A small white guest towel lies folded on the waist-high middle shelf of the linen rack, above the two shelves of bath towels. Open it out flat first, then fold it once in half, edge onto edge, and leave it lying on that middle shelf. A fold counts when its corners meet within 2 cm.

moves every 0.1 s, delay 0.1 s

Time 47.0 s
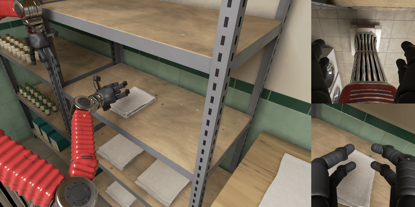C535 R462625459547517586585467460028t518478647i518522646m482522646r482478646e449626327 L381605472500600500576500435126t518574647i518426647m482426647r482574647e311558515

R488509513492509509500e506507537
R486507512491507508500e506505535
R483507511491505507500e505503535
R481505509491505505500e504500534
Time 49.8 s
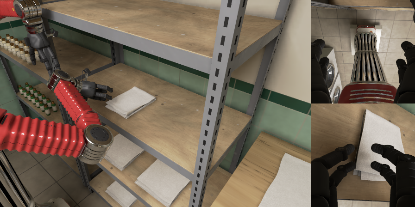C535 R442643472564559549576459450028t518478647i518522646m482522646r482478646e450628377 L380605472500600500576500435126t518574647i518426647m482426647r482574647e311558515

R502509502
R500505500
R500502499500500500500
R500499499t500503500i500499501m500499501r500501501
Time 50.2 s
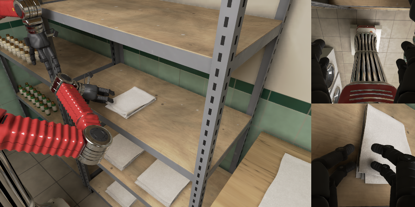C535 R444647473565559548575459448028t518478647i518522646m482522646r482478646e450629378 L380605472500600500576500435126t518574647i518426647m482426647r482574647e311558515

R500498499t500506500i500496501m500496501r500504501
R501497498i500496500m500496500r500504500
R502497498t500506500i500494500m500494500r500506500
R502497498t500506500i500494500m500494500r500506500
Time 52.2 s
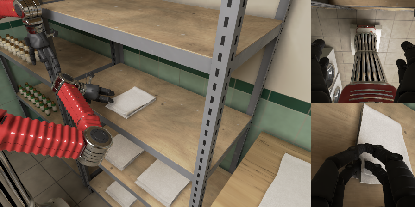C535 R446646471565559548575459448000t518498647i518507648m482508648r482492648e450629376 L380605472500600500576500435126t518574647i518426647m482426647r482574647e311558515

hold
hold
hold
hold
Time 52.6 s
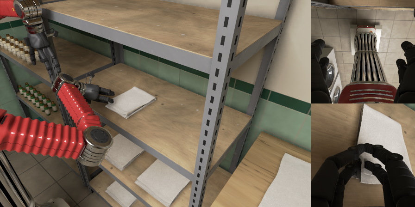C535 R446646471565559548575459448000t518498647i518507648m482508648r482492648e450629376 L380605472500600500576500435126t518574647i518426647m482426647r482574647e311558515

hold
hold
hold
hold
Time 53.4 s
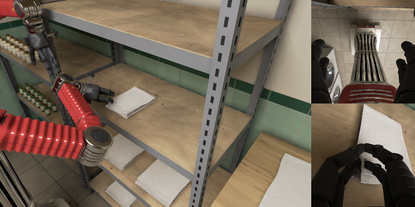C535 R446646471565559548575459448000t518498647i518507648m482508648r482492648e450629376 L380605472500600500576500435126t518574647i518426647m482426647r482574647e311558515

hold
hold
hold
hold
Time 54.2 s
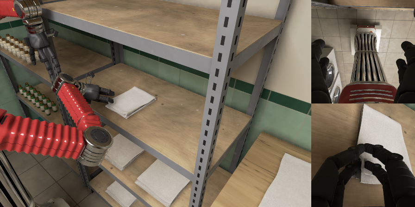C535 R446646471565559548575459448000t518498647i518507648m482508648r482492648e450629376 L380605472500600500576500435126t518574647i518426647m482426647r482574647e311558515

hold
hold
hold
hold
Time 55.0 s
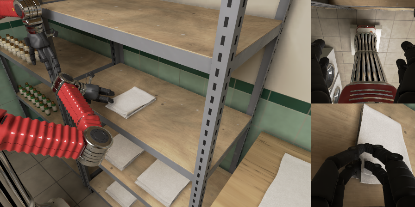C535 R446646471565559548575459448000t518498647i518507648m482508648r482492648e450629376 L380605472500600500576500435126t518574647i518426647m482426647r482574647e311558515

hold
hold
hold
hold
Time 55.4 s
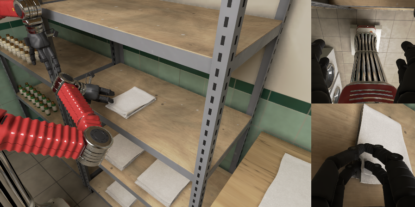C535 R446646471565559548575459448000t518498647i518507648m482508648r482492648e450629376 L380605472500600500576500435126t518574647i518426647m482426647r482574647e311558515

hold
hold
hold
hold
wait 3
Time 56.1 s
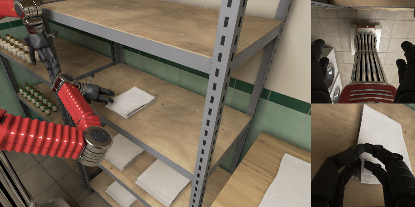C535 R446646471565559548575459448000t518498647i518507648m482508648r482492648e450629376 L380605472500600500576500435126t518574647i518426647m482426647r482574647e311558515

hold
hold
hold
hold
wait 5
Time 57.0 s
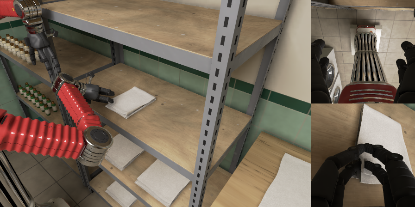C535 R446646471565559548575459448000t518498647i518507648m482508648r482492648e450629376 L380605472500600500576500435126t518574647i518426647m482426647r482574647e311558515

hold
hold
hold
hold
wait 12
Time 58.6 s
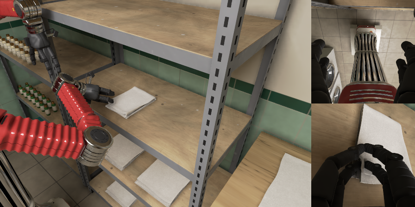C535 R446646471565559548575459448000t518498647i518507648m482508648r482492648e450629376 L380605472500600500576500435126t518574647i518426647m482426647r482574647e311558515

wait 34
R499498499
R499493499
R500487499
R500481499
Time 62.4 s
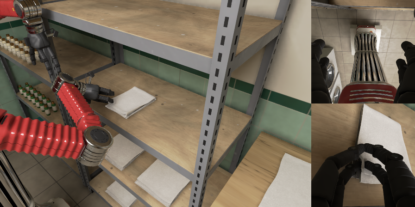C535 R446645471565559548575459448000t518498647i518507648m482508648r482492648e451628376 L380605472500600500576500435126t518574647i518426647m482426647r482574647e311558515

R499476498501499501500
R498475495502496503500e508489494
R499478491504494506500e510489483
R499480488506491509500
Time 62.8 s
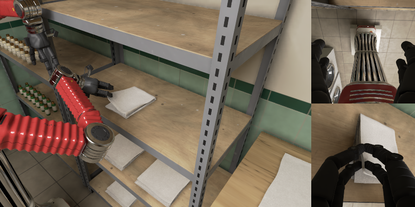C535 R445637471563560550577462449000t518498647i518507648m482508648r482492648e452625376 L380605472500600500576500435126t518574647i518426647m482426647r482574647e311558515

R498482486507489510500
R497483484507488510500
R497483485507488510500
R498482485507489511500
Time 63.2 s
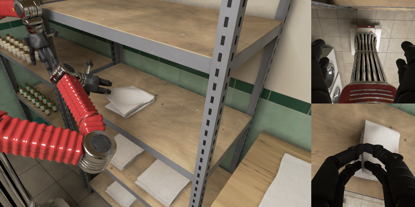C535 R444629465545562564589478459000t518498647i518507648m482507648r482492648e457621361 L380605472500600500576500435126t518574647i518426647m482426647r482574647e311558515

R497481485507489510500
R496480485507488509500
R495478484506487508500m500456466
R493473482506487505500
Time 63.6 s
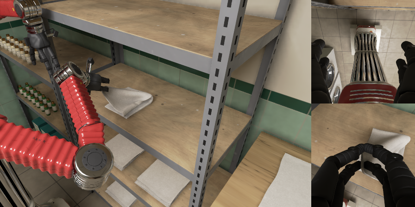C535 R442621459524560577596495474000t518498647i518507648m482507647r482492648e458616344 L380605472500600500576500435126t518574647i518426647m482426647r482574647e311558515

R490468481506486502500e499473465
R488465480505486501500e498471467
R488465480505486500500
R488465480506486500500
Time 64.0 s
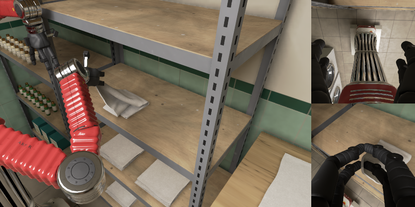C535 R438608451504554584600501494000t518498647i518507648m482507647r482492648e458605328 L380605472500600500576500435126t518574647i518426647m482426647r482574647e311558515

R488465480506485500500
R488465481505486500500
R490465481505487501500
R494464480506490501500m500457467
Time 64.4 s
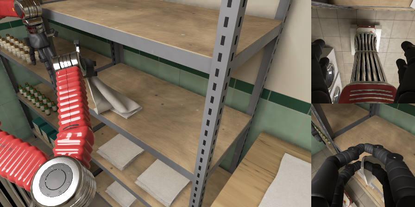C535 R432594443487547587599500515000t518498647i518507648m482506647r482492649e455594316 L380605472500600500576500435126t518574647i518426647m482426647r482574647e311558515

R498464479506494501500
R500464478505498501500
R502464479505499502500r500546464
R503464479505499502500m500460470e477470474
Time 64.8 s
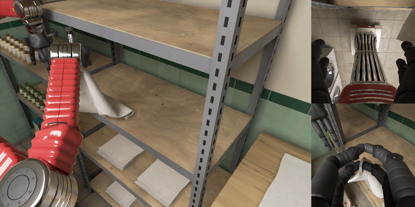C535 R431578434478540589597500524000t518498647i518507648m482504645r482491649e448583305 L381605472500600500576500435126t518574647i518426647m482426647r482574647e311558515

R503464479505500502500e479480478
R503463481505500502500e485489486
R502462485504500501500
R500461491503499501500
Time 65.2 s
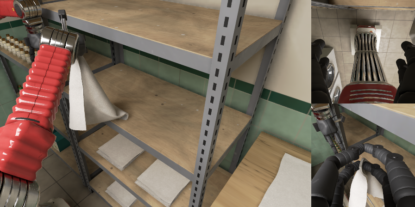C535 R432562425477532592597500524000t518498647i518507648m482504645r482491649e439573295 L380605472500600500576500435126t518574647i518426647m482426647r482574647e311558515

R499460496503499501500
R499461498503500501500e535535542
R500463498e536530550 Le500500500
R499468499502500500500e526513543
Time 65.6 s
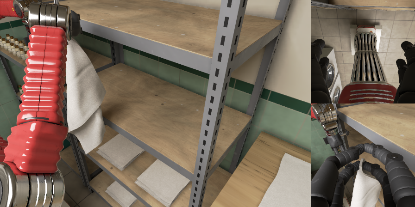C535 R432545422476528593597500525000t518498647i518507648m482504645r482491649e449582305 L380605472500600500576500435126t518574647i518426647m482426647r482574647e311557515

R497473499502500500500
R498484499
hold
hold
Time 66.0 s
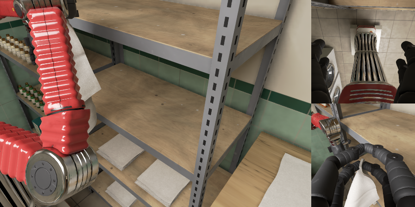C535 R432535422476526594597500525000t518498647i518507648m482504645r482491649e456585319 L380605472500600500576500435126t518574647i518426647m482426647r482574647e311558515

hold
hold
hold
hold
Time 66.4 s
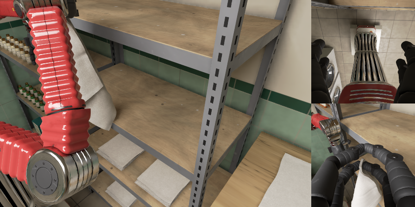C535 R432535422476526594597500525000t518498647i518507648m482504645r482491649e456585319 L380605472500600500576500435126t518574647i518426647m482426647r482574647e311558515

hold
hold
hold
hold
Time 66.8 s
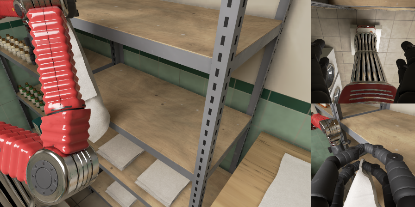C535 R432535422476526594597500525000t518498647i518507648m482504645r482491649e456585318 L380605472500600500576500435126t518574647i518426647m482426647r482574647e311558515

hold
hold
hold
hold
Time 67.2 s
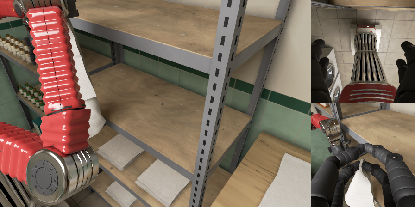C535 R432535422476526594597500525000t518498647i518507648m482504645r482491649e456585318 L380605472500600500576500435126t518574647i518426647m482426647r482574647e311558515

hold
hold
hold
hold
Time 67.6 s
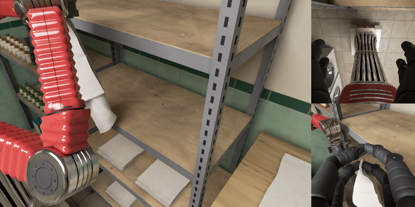C535 R432535422476526594597500525000t518498647i518507648m482504645r482491649e456585318 L380605472500600500576500435126t518574647i518426647m482426647r482574647e311558515

hold
hold
hold
hold
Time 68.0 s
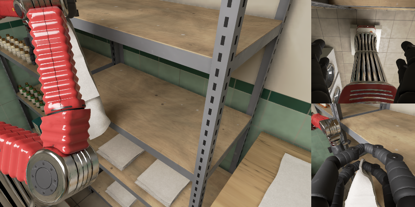C535 R432535422476526594597500525000t518498647i518507648m482504645r482491649e456585318 L380605472500600500576500435126t518574647i518426647m482426647r482574647e311558515

hold
hold
hold
hold
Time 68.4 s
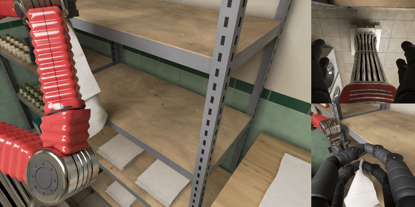C535 R432535422476526594597500525000t518498647i518507648m482504645r482491649e456585318 L380605472500600500576500435126t518574647i518426647m482426647r482574647e311558515

hold
hold
hold
hold
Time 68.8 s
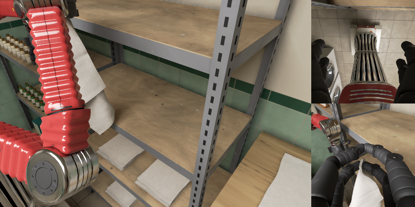C535 R432535422476526594597500525000t518498647i518507648m482504645r482491649e456585318 L380605472500600500576500435126t518574647i518426647m482426647r482574647e311558515

hold
hold
hold
hold
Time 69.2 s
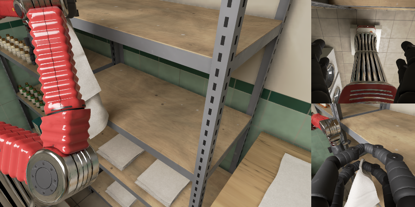C535 R432535422476526594597500525000t518498647i518507648m482504645r482491649e456585318 L380605472500600500576500435126t518574647i518426647m482426647r482574647e311558515

hold
hold
hold
hold
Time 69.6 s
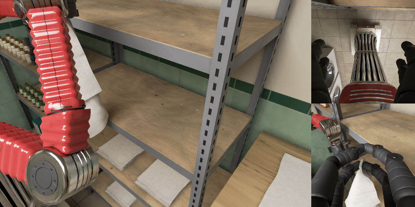C535 R432535422476526594597500525000t518498647i518507648m482504645r482491649e456585318 L380605472500600500576500435126t518574647i518426647m482426647r482574647e311558515

hold
hold
hold
hold
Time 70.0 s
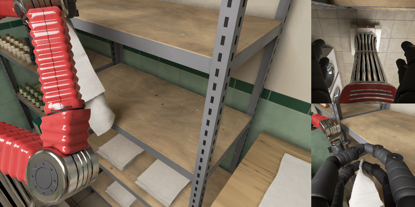C535 R432535422476526594597500525000t518498647i518507648m482504645r482491649e456585318 L380605472500600500576500435126t518574647i518426647m482426647r482574647e311558515

hold
hold
hold
hold
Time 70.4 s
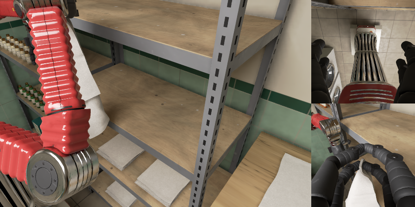C535 R432535422476526594597500525000t518498647i518507648m482504645r482491649e456585318 L380605472500600500576500435126t518574647i518426647m482426647r482574647e311558515

hold
hold
hold
R496506500500498500500 L499499500501502499500t500498500i500502500m500502500r500498500
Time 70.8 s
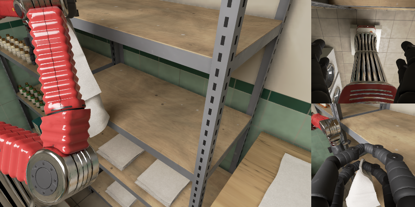C535 R432535422476526594597500525000t518498647i518507648m482504645r482491649e456585318 L380605472500600500576500435126t518574647i518426647m482426647r482574647e311558515

R493514501499496500500 L499499501501505497500t500494500i500506500m500506500r500494500
R490523502499493500500 L499500501502507496500t500491500i500509500m500509500r500491500
R487530504499490500500 L499500501502508495500t500490500i500510500m500510500r500490500
R486533504499490499500 L499500501503509494500t500490500i500510500m500510500r500490500
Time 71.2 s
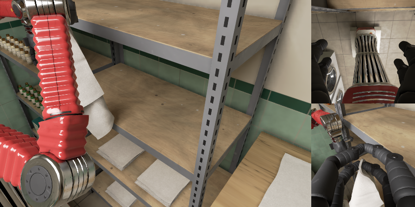C535 R430541423471527592595500530000t518498647i518507648m482504645r482491649e454586314 L380605473503600502572499430120t518568647i518432647m482432647r482568647e310558515

R486532503499490499500e486494479 L499500502503509494500t500493500i500510500m500510500r500490500
R486530503499491499500e489493482 L499500502502509494500t500495500i500511500m500511500r500489500e495504502
R488527503499492500500e499511500 L499500501502509494500t500495500i500511500m500511500r500489500
R487532504499490500500e507532514 L500500501503509494500t500494500i500511500m500511500r500489500
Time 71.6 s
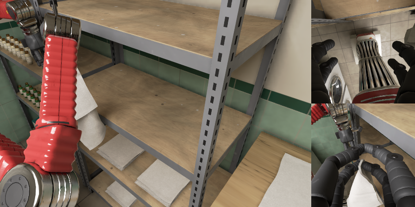C535 R424555424458528586590500543000t518498647i518507648m482504645r482491649e449585306 L381606474513599504561496421097t518558647i518445647m482445647r482555647e306560517

R488533504499490499500e508538519 L500501503503509494500t500493500i500511500m500511500r500489500
R487533504498490499500 L500500503503510494500t500492500i500511500m500511500r500489500
R485533505498489499500 L498500502503511494500t500492500i500512500m500512500r500488500
R485534508499486498500 L498500502503511493500t500491500i500512500m500512500r500488500
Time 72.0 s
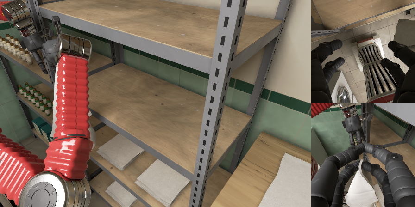C535 R418570426446530579583500556000t518498647i518507648m482504645r482491649e452599312 L381606475522597506549494413076t518549647i518458647m482458647r482542647e302562519

R487534511499485498500 L500501502502510493500t500491500i500512500m500512500r500488500
R487533513498484498500r500547463 L500501503502510494500t500491500i500512500m500512500r500488500
R486532512498483498500 L499501503503511494500t500491500i500506500m500506500r500494500
R486532512499483498500 L499500502503511493500t500490500i500506500m500506500r500494500
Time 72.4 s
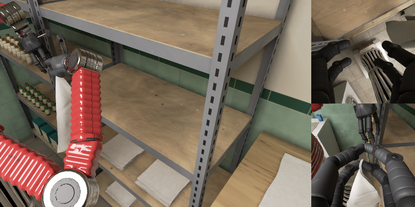C535 R411585430431533565568500573000t518498647i518507648m482503645r482491649e454611324 L381607476533594505533494406051t518538647i518472647m482472647r482528647e296565520

R486532512499484498500 L499500502503510493500t500489500
R486532513498484498500 L499501502503510493500i500501500m500501500r500499500
R487533514498483498500 L499501502503511493500t500492497i500512496m500512496r500488496
R489531516499483497500 L499500502503510494500t500498500i500501500m500501500r500499500
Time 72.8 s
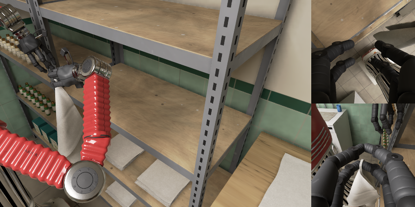C535 R405600435418535545548500588000t518498647i518507648m482503645r482490650e455622339 L381608477543590504517496402033t518526647i518477647m482477647r482523647e290569522

R493530518499484497500 L499500502502509495500t500498499i500503499m500503499r500497499
R496527518499486497500 L499500502502508495500t500491498i500510497m500510497r500490497
R497520515499490497500r500548462 L499500502502507496500t500499501i500497501m500497501r500503501
R498512509500493498500 L499500501501505497500t500501501
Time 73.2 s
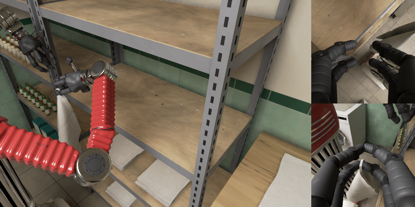C535 R402614443411539523525500597000t518498647i518507648m482503645r482490650e453629356 L381608478551586500503499400022t518521645i518483645m482483645r482517645e285573523

R499504503500497499500 L500499499
hold
R500499499
hold
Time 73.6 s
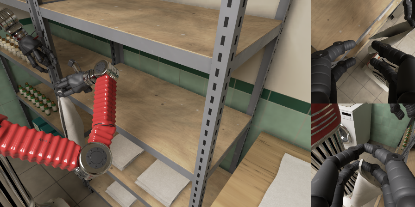C535 R401617445410540517519500598000t518498647i518507648m482503645r482490650e452630361 L382608479553585499498500400027t518522646i518479647m482479647r482521647e283574523

hold
hold
L499498499
L498497499
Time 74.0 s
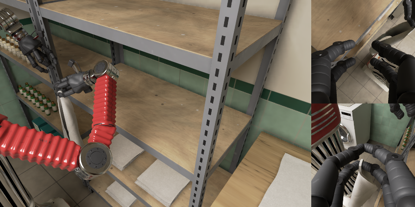C535 R401617445410540517519500598000t518498647i518507648m482503645r482490650e452630361 L382608479553585499498500400028t518522646i518478647m482478647r482522647e283574523

hold
hold
L500499499
hold
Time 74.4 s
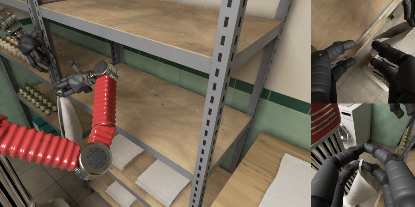C535 R401617445410540517519500598000t518498647i518507648m482503645r482490650e452630361 L381608479553585499498500400028t518522646i518478647m482478647r482522647e283574523

hold
hold
hold
hold
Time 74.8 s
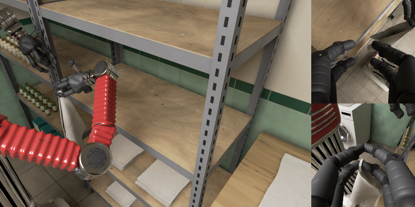C535 R401617445410540517519500598000t518498647i518507648m482503645r482490650e452630361 L381608479553585499498500400028t518522646i518478647m482478647r482522647e283574523

hold
hold
hold
hold
